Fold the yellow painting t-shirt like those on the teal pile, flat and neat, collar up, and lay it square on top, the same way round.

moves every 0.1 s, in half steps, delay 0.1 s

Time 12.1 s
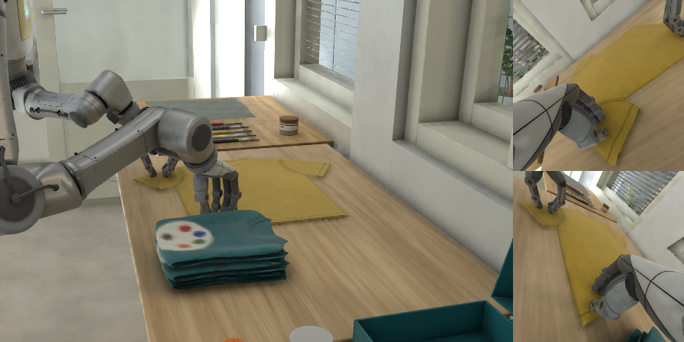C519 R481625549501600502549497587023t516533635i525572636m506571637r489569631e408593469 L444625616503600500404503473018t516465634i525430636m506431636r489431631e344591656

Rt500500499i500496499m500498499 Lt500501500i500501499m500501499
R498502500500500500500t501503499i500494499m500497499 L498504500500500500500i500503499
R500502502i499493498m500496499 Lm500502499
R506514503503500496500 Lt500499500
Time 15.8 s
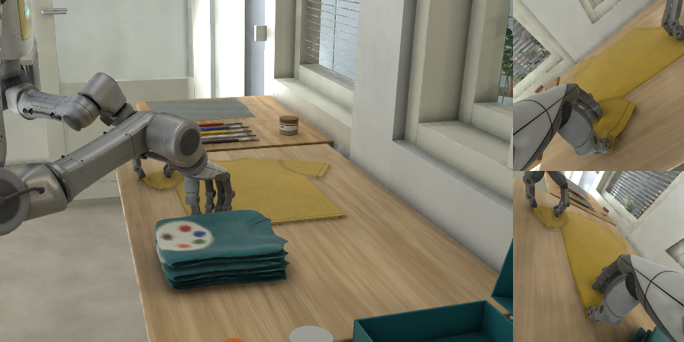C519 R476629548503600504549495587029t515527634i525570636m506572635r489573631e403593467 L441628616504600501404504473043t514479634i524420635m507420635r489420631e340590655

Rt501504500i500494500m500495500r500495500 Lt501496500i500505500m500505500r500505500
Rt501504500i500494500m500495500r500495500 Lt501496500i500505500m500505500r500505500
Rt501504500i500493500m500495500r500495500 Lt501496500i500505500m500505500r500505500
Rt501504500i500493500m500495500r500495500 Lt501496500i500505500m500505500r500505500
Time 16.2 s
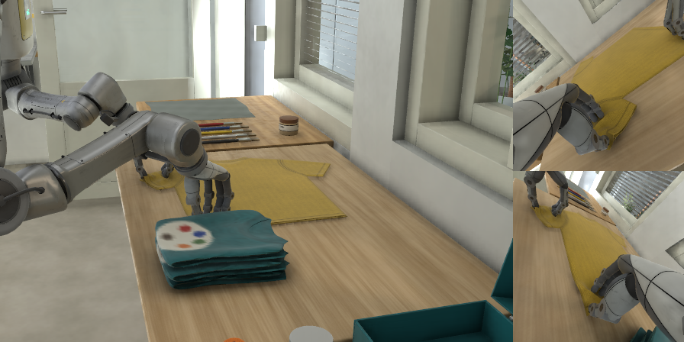C519 R476629548503600504549495587018t515531634i525563636m506566635r489567631e403593467 L441628616504600501404504473032t514474634i524426635m507427635r489426631e340590655

Rt501505500i499493499m500495500r500495500 Lt501496500i500505500m500505500r500505500
Rt501505500i499492499m500495500r500495500 Lt501495500i500505500m500505500r500505500
R500502500t501505500i500493499m500495500r500495500 Lt501495500i500505500m500505500r500505500
Rt501505500m500494500r500495500 Lt501495500i500505500m500505500r500505500
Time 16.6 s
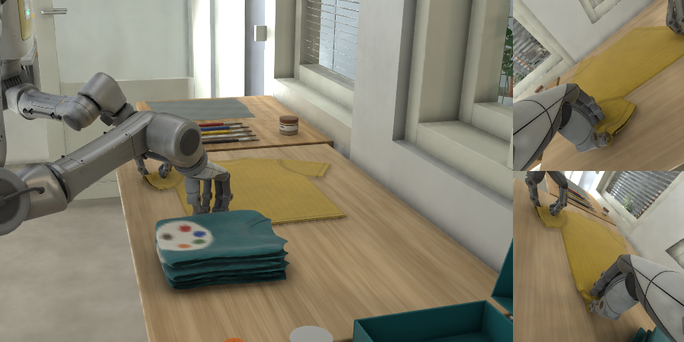C519 R476629548503600504549495587005t516536634i525555636m506560636r489561632e403593467 L441628616504600501404504473020t515469634i524432636m507433635r489432631e340590655

Rt501505500i500496499m500494500r500495500 Lt501496500i500505500m500505500r500505500
Rt501505500m500494499r500495500 Lt501496500i500505500m500505500r500505500
Rt501505500m500494499r500494500 Lt501496500i500505500m500505500r500506500
Rt501506499m500495499r500495500 Lt501495500i500506500m500505500r500506500
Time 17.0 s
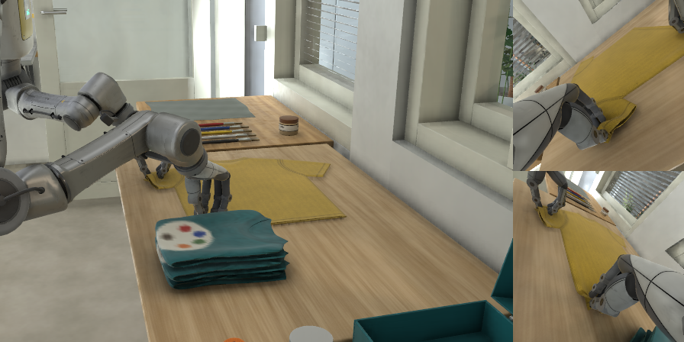C519 R477628548503600504549495587000t517539635i526553635m506555636r489555632e403593467 L441628616504600501404504473010t516464634i524438636m507439635r489438632e340590655

Rt501507499 Lt501495500i500506500m500505500r500506500
Rt501507499 Lt501495500i500506500m500505500r500506500
Lt501495500i500506499m500505500r500506500
Rt501506500 Lt501495500i500506499m500506500
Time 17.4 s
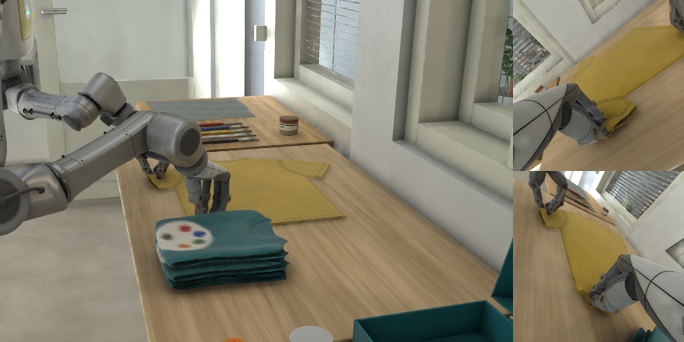C519 R477628548503600504549495587000t517543635i526552635m506553636r489552632e403593467 L441628616504600501404504473000t517460635i525443636m507444636r489445632e340590655

Lt501494500
Rt501508497i498495498m500497499 Lt501493499
Rt502513495i498492497m500496498 Lt501492498i499505499m499504498
Rt502513495i497492497 Lt502486496i498507497m499506497
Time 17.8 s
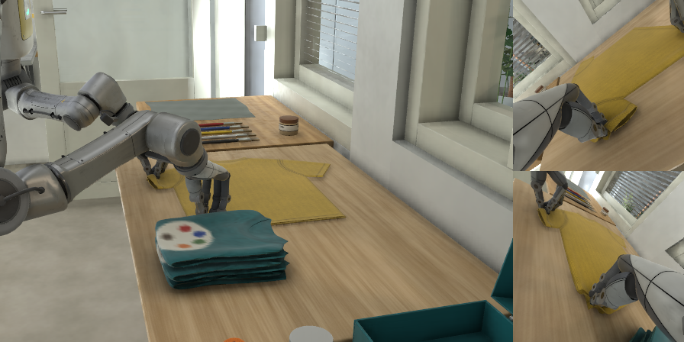C519 R477628548503600504549495587000t518545635i526553635m507551636r489552632e403593467 L441628616504600501404504473000t517460636i526446636m507446637r489448632e340590655

Rt501512496 Lt502484495i498509497
Rt501512496 Lt502485495
Rt501512496 Lt502485495
Rt501512496 Lt502485495
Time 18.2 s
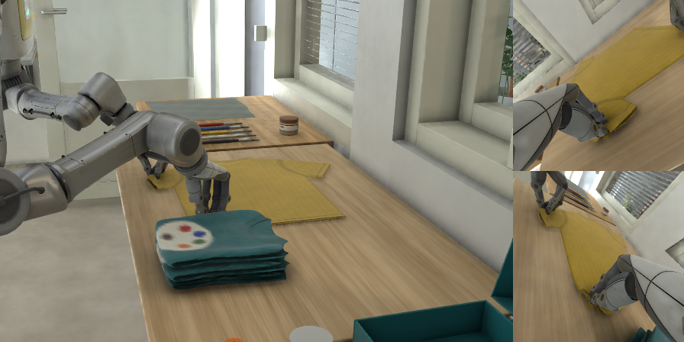C519 R477628548503600504549495587000t518545635i525553635m507551635r489552632e403593467 L441628616504600501404504473000t517459636i527447635m506447637r489448632e340590655

Rt501512496 Lt502485495
Rt501512496 Lt502485495
Rt501512496 Lt502485495
Rt501512496 Lt502485495
Rt501512496 Lt502485495
Rt501512496 Lt502485495
R500500502t501512496 L500500500t502485495
R502496502498502502500t501512496 L502492500500500502500t502485495
R504490503495506503500t501512496 L506486503499500504500t502485495
R504488503495506503500t501512496 L510480504499500504500t502485495e532500513
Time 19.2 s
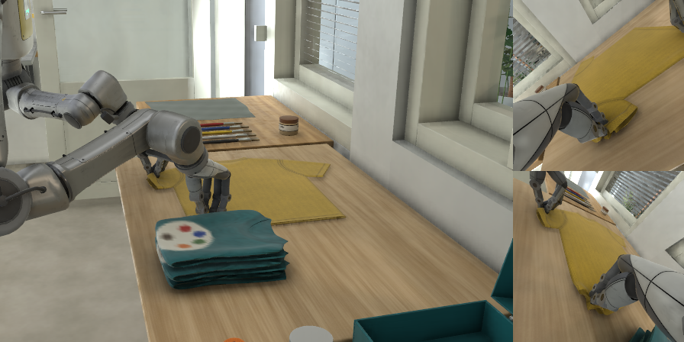C519 R477627549502600503551497586000t518545635i525554636m507551635r489552632e404594468 L442626616503600500404503473000t517459635i527447635m506447637r489448632e341590655

R506486501496506501500t501512496 L510478504499500506500t502485495
R506486503496506501500t501512496i498492497 L508478503499500506500t502485495
R504486503495506503500t501512496 L508480501499500504500t502485495
R504488503495506503500t501512496 L506482501499500504500t502485495
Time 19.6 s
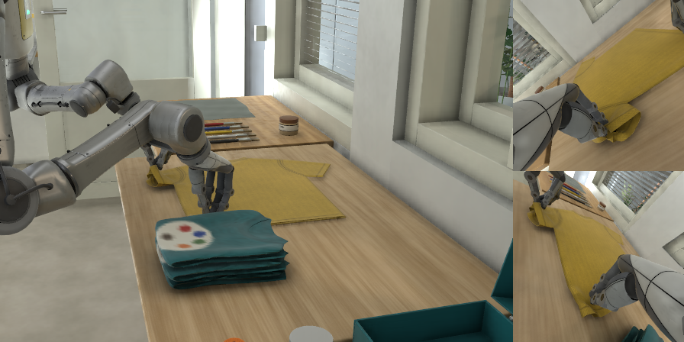C519 R478624549500600500555500584000t518545635i525553636m507551635r489552632e405594470 L443621617500600499404499473000t517459635i527447635m506447637r489448632e345590657

R504490503t500501499i500501500m500504500r500504500 L506486501499500504500t502485495
R502496502498502502500 Lt502485495
L500500500t502485495
Rt501506498i499499499m500501500 Lt502485495
